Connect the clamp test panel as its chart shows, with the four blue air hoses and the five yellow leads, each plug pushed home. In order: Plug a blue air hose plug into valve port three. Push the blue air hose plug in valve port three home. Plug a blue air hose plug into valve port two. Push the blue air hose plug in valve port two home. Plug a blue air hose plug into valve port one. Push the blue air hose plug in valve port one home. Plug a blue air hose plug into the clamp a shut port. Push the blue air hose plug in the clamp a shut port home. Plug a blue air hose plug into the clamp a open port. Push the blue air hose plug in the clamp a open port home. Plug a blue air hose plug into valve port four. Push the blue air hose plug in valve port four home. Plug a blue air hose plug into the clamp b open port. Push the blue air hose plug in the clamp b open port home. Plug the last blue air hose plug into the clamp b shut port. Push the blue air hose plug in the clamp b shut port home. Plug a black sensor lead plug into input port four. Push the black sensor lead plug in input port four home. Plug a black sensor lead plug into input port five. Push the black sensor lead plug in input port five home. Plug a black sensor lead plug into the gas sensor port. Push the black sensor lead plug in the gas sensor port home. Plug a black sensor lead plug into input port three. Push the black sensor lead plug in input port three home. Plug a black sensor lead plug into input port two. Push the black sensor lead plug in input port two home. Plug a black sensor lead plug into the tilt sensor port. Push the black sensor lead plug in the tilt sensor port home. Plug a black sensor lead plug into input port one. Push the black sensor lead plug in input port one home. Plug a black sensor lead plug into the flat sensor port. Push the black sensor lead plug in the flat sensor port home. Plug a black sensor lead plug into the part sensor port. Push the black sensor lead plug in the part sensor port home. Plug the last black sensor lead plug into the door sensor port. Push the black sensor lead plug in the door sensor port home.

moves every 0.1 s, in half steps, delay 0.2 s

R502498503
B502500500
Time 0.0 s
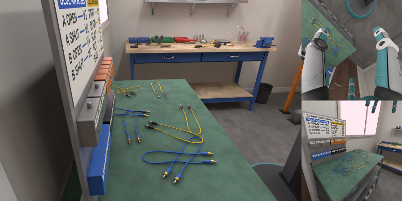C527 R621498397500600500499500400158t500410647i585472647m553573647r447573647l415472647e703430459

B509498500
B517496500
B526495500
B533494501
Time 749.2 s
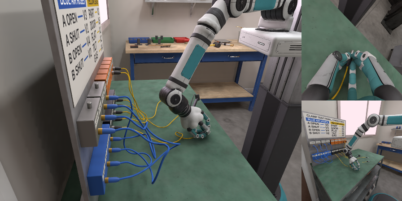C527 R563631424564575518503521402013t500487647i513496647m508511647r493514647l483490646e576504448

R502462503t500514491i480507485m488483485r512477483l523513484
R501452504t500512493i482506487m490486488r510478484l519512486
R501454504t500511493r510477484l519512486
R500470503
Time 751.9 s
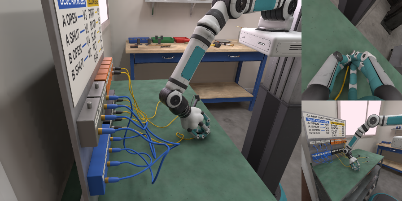C527 R563632424565574518503521402004t500493643i509497643m505507642r496514645l489492645e576505448

R503490500i501500500
R502488503t500500499m501501499r500500499
R502488503t500495501i504498500m504504501r497500499l497501500
R501490502t500490502i509497502m507508503r494503500l492501501
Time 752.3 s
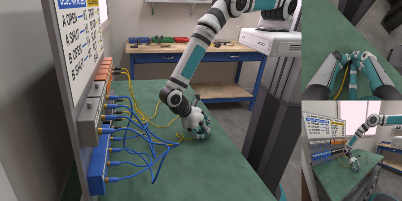C527 R563631424565574518503521402009t500490644i511497645m505508643r495517647l486491646e576504448

Rt500486502i512496501m509512503r492505500l489500500
Rt500488502i511496502m507510503r491506501l488500501
Rt500492501r494504500l493500500
Rm503503501r497501500
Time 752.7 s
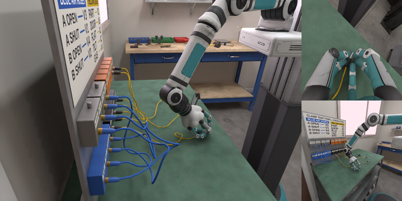C527 R563629424565574518503521402027t500479645i520494645m512517645r489520646l479491646e576502448

Rr499500500l500501500
Ri501500500m501501500
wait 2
R504500505t500502500i499501500m499499500r501498500l502501500
R505500506t500504499i494502498m496495498r503494498l506502498
R505502506t500510496i485505493m491487493r509487493l514504494
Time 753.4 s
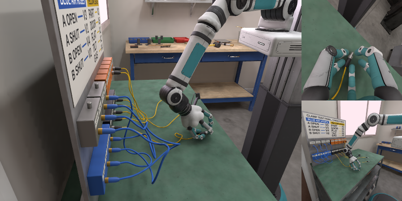C527 R563629424565574518503521402037t500473646i525492647m516521647r485522646l474492646e576502448

R505502503t500516492i477507487m486481487r513481487l521507488
Rt500498502i504499502m502503502r497503502l497500502
R501500502t500494504i509497506m505508506r493504505l493501504
R501502502t500495505i508498507m505507507r494501505l494503505
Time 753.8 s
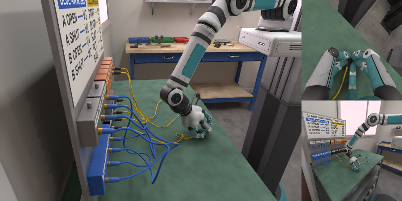C527 R564630425565574518503521402011t500485641i510496639m506509639r495514641l487491642e576503448

R501502502t500504502i498501503m499498503r501495502l503503502
R501504502t500509500i492503501m495493501r497501501l498501501
R504506502t500506500i495502500m497496500
R504506502t500504499i496501499m498497499r497500499l498502499
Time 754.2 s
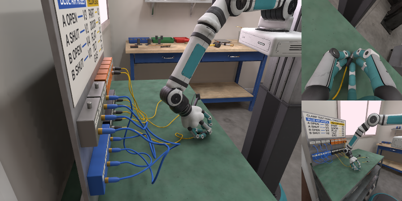C527 R563630425564574518503521402022t500481647i518494647m511515647r490517647l482491647e576503448

Rt500505496i491503494m495493494r504490496l509506496
Rt500514491i480506486m488483486r511480488l521510488
Rt500521484i471509475m482475475r517471477l531514477
Rt500520486i473509476m484477477r516471476l529515476
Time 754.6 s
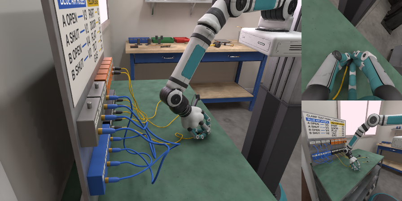C527 R563631425564574518503521402011t500488645i511497645m506509644r493516645l485491645e576504448

R502494503t500514490i478507482m488482483r512476482l523514482
R504480502t500513491i479507484m488483484r511477483l521514483
R503462500i478507483m488482484r512477482l522514483
R503452500t500514490i477507482m487481483r512476481l523514481
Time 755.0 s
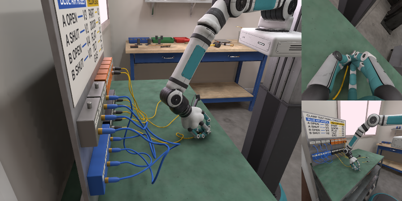C527 R564631425565574518503521402004t500492642i508498643m504507642r496513644l489491643e576504448

R501454502t500515489i476507480m487481481r513475479l524515480
R501470502m486480481r513474479l525515479
Rt500516488i475508478m486479479r514473477l526515478
Ri474508477m485479478r514473476l526516477
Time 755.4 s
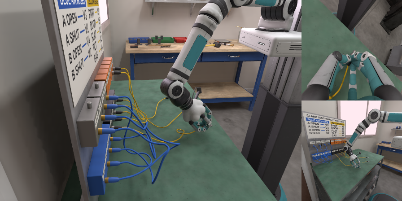C527 R564623425564575518503521402003t500492642i508498643m504507642r496513644l489491643e576496449

Rt500517487m485478478l527516476
R501494502500502500500
R497478500500516503500
R492462499499530508500
R490458500500536510500
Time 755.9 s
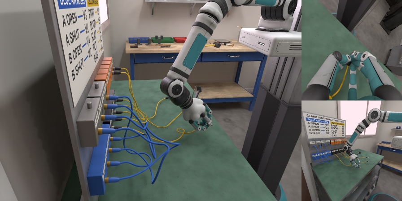C527 R564621425565574517502521402003t500492642i508498643m504506642r496513644l489491643e576495449

R492460499499538508500
R493464498499538508500
R492466499501538507500
R492466499501538507500
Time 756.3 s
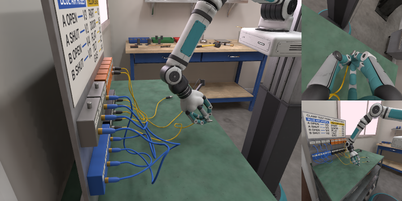C527 R561614423562578501476520405003t500492642i508498643m504506642r496513644l489491643e576483454

R490464500501538507500
R492466499502538506500
R492470499501540504500
R489470499501538504500
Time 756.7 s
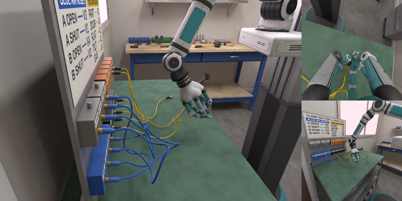C527 R559606422555582484449518416003t500492642i508498643m504506642r496513644l489491643e577472460

R487470500502538506500
R488470501502538506500
R491470502501538504500
R491470502501538504500
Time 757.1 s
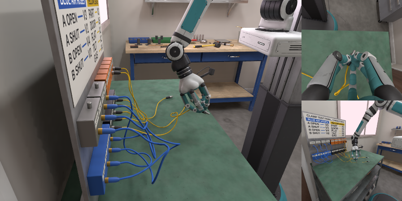C527 R556600421545584471426517435003t500492642i508498643m504506642r496513644l489491643e580463464

R488470501502538506500
R488470501502538506500t500512492i479506484m489483485r511478483l521514483
R488472501502538506500t500510494i482506487m490486488r509480486l518512486
R487472503502540506500
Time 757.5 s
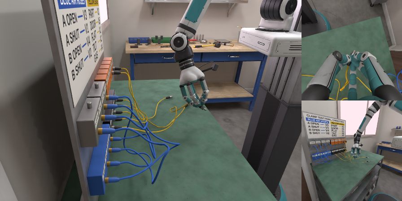C527 R553594421532586461410515459003t500492642i508498643m504506642r496513644l489491643e584455468

R485472504501540504500t500510493
R484472502501538504500
R483472501502538506500
R484472502502538506500
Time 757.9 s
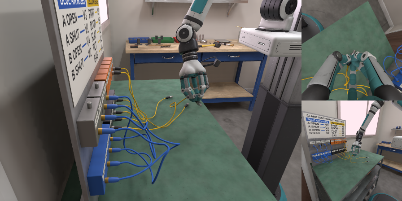C527 R549589421516588455401511488004t500492643i509497643m504506642r496513644l489491644e590448471

R485472504501538507500
R482472504499538506500
R481474502501538504500
R480476500501538504500
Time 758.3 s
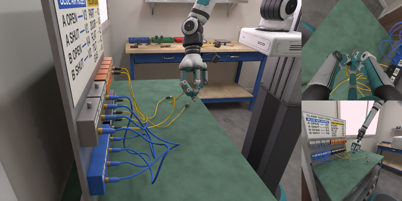C527 R544583421498589454402507517004t500492643i509497643m504506642r496513644l489491644e596441472

R478476502501538504500
R477478503501538504500
R477476503501540504500
R477478503501540504500
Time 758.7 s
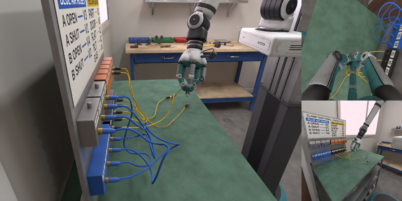C527 R539578421483589457411504544004t500492643i509497643m504506642r496513644l489491644e601438473

R476480501501538504500t500512492i480506485m489484486r510478484l520513485
R474480503498538504500t500513491i479507483m488483484r511477482l521514483
R474482503495536504500
R480486503497528502500
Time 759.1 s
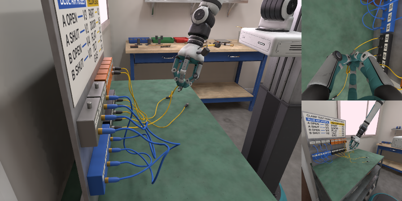C527 R533574421469588465427502569004t500492643i509497643m504506642r496513644l489491644e604435472

R487490503500518503500
R491492502500514503500t500510493i482506486m490485487r510480485l519512486
R492494503497514502500
R491494505497514502500
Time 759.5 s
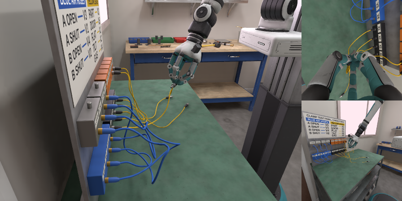C527 R528571421460587470444502583003t500492642i508497643m504506642r496513644l489491644e605435471

R491494505497512502500
R495496504498508501500
R500498503
hold
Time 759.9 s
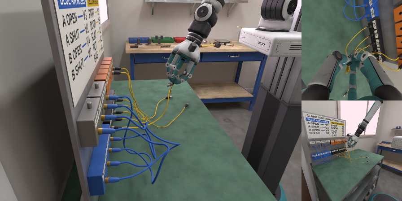C527 R525570422456586473451503587004t500492643i509497643m504506642r496513644l489491644e606435470

hold
R482492504497514502500
R461486505492528506500
R457486506492532506500
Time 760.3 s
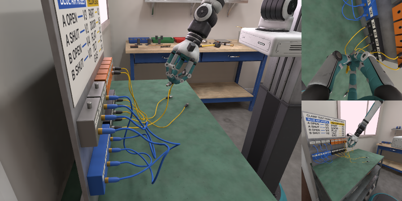C527 R524570422455585474455503589004t500492643i509497643m504506642r496513644l489491644e606435470

R462488507492534506500
R464488506491534507500
R462488504489534509500
R461488502489534509500
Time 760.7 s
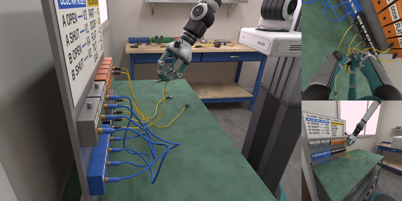C527 R514568423445582481478508597004t500492643i509497643m504506642r496513644l489491644e604437469

R461490502489534509500
R458490502487532510500
R452490504487530510500
R442492504492520506500
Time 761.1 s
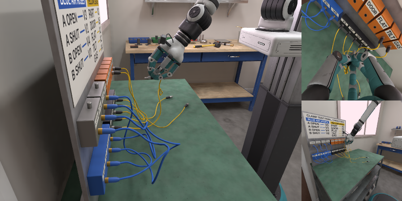C527 R505566423437577490502515599004t500492643i509497643m504506642r496513644l489491644e601440466

R433492502
R432496497498502501500
R436498497
R448500495t500513491i479507483m488483484r511477482l522514482
